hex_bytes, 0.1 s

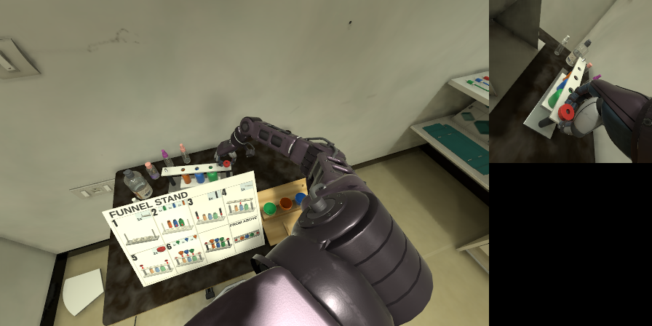R -72 612 471, 1 100 0, -100 1 -3, 28, tips 12 19 104, 20 60 105, 5 59 105, -8 34 53, -18 33 48. Base. Head -42 52. Camera 743, 0 79 61, 100 0 0

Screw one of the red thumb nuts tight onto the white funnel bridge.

7F97FE7F77FA7EF731C267FC79581880C81F80C80082B8108007FF8137FF7FF810800800800800800
